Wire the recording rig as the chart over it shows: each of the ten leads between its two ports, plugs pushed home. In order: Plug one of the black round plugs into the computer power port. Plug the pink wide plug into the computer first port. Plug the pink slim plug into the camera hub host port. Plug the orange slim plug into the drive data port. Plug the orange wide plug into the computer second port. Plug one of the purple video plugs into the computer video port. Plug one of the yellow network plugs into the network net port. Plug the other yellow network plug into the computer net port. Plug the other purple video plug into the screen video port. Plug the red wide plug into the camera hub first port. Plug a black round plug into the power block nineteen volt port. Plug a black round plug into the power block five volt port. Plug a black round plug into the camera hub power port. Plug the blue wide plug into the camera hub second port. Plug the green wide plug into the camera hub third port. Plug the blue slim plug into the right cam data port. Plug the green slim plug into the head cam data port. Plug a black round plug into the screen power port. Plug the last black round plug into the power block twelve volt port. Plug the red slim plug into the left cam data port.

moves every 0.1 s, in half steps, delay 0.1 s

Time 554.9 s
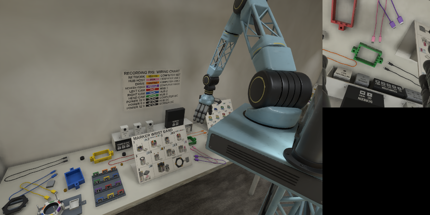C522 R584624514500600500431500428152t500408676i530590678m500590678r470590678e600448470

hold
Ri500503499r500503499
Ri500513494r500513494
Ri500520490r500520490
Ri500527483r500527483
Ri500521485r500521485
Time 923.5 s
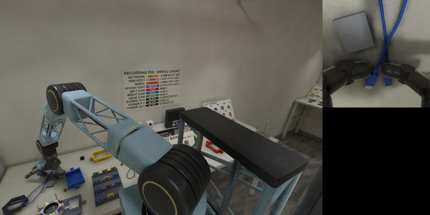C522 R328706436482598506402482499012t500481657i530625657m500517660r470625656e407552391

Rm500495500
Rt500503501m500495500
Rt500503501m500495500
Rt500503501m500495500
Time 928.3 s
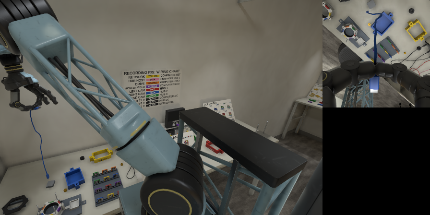C522 R343579423517599501525495597000t500488658i530595676m500507661r470594676e418491346

B496500500
Ri500500499 B489500500
Ri500501499 B480500500
B471500500
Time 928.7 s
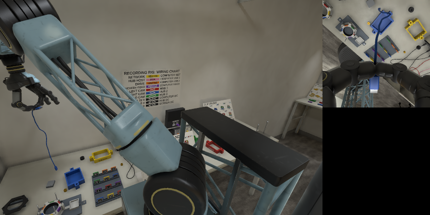C522 R346580424517599501525495597000t500487658i530594677m500507661r470595677e419491347

B463500500
B456500500
B449500500
B442500501
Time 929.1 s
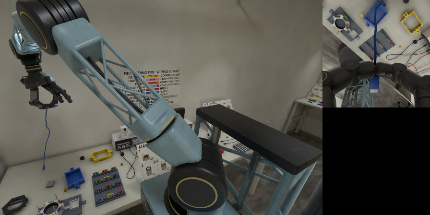C522 R361579432517599501525495597000t500487658i530595676m500507661r470594677e433491354

B437500501
B433500500
B431500500
B429500500
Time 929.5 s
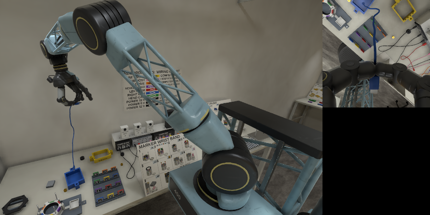C522 R386579444517599501525495597000t500487658i530595676m500507661r470594677e456491366

B429500500
B429500500
Rr500501499 B431500501
B435500501
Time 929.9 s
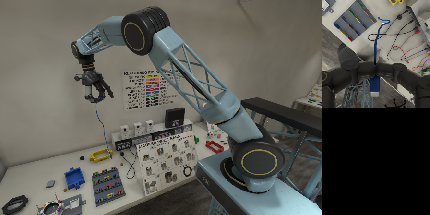C522 R409579456517599501525495597000t500488658i530595676m500507661r470594677e483491380

B439500500
B444500500
B450500500
B457500500
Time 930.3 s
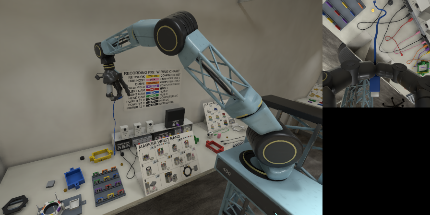C522 R433579468516599501525495597000t500488658i530595676m500507661r470595676e507491392

B464500500
B472500500
B481500500
B491500500
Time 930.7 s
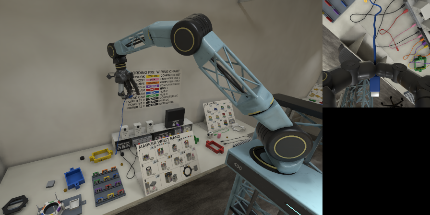C522 R448579476516599501525495597000t500488658i530595676m500507661r470595676e521491399

hold
hold
hold
hold
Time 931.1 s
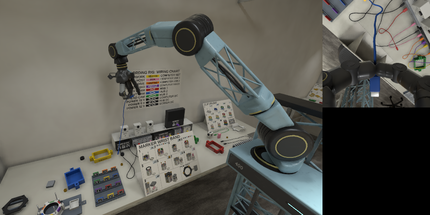C522 R449579476517599501525495597000t500488658i530595676m500507661r470595676e523491400

hold
hold
hold
hold
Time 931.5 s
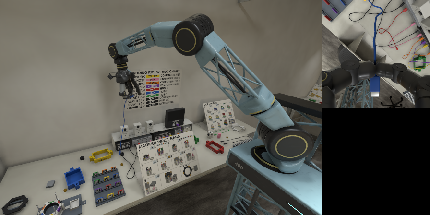C522 R449579476517599501525495597000t500488658i530595676m500507661r470595676e523491400

hold
R505512505
R510528510
R510542508
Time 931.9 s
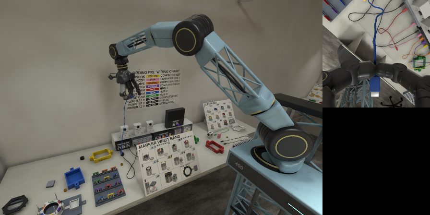C522 R449580477517599501525495597000t500488658i530595676m500507661r470595676e523491400

R509548504
R508556502
R510562500
R519566496
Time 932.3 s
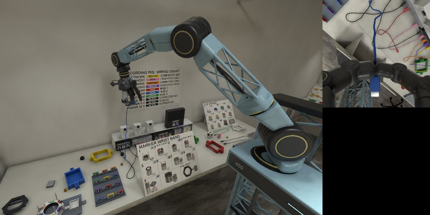C522 R451592478517599501525495597000t500488658i530595676m500507661r470595676e521493401

R533568491t500505497m500491494
R548568486t500506497m500490494
R559570484t500507496m500489493r500499500
R567570484502492500500m500488492
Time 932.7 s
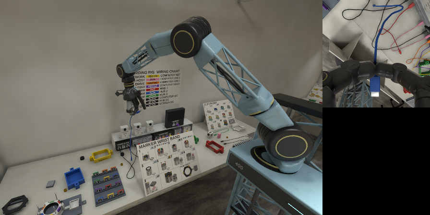C522 R459608476517599501525495597000t500488658i530595676m500507661r470595676e521493400

R573570485500482500500t500508495m500486491
R572570487500470500500
R569568492500460500500
R558560496500450500500
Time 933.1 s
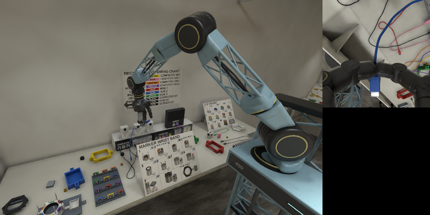C522 R474623473516599504508495600000t500488658i530595676m500507661r470594676e524489399

R549550500500440500500
R536538506502434500500
R525530509502432500500
R516526512500430500500
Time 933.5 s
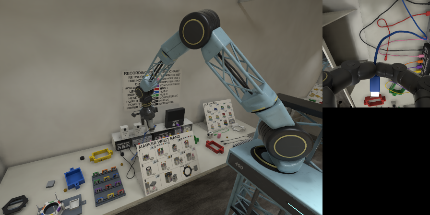C522 R483633474513599510469495595000t500488658i530595676m500507661r470594676e529486402

R512524513500430500500
R507520516500430502500
R503518513500430502500
R499518512500430500500
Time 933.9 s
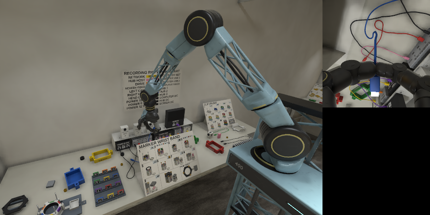C522 R486638477507599515425495566000t500488658i530595676m500507661r470594676e534484409

R496518511500430500500
R493518515500428500500
R494518517500428502500
R496526520500430502500
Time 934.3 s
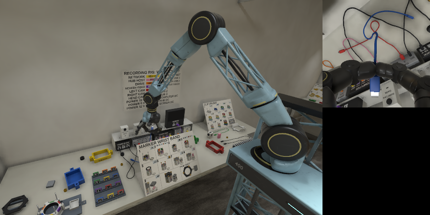C522 R484643480497599516401495512000t500488658i530595676m500507661r470594676e539484419

R499534524500434502500
R503544535500442500500
R506552548500454502500
R502562558498468502500
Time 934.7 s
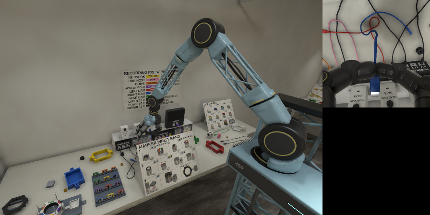C522 R484651487490599513406496466000t500488658i530595676m500507661r470594676e545488434

R497570563496480501500
R488576565493490503500
R482580564491498502500
R474584562485500503500e498604577
